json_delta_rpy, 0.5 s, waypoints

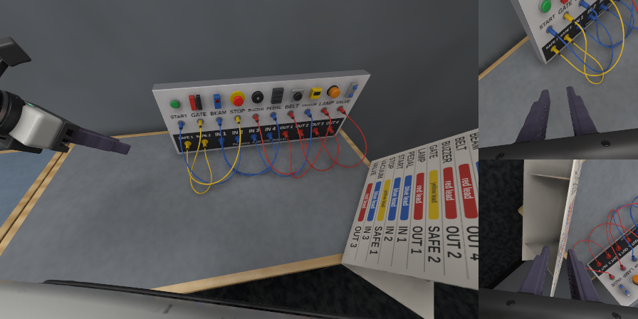R 345 -486 293, 35 21 -91, 47 80 36, 30. L 402 322 225, 50 -21 -84, -38 -92 0, 30. Base. Head 6 50. Camera 147 8 508, 65 7 -76, 10 -99 0

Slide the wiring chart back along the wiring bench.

{"right": {"position": {"x": 20.7, "y": 14.2, "z": -44.0}, "rotation": {"roll": 7.1, "pitch": -4.5, "yaw": -0.3}}, "left": {"position": {"x": -0.4, "y": -0.2, "z": -0.4}, "rotation": {"roll": -0.2, "pitch": 0.2, "yaw": 0.3}}}
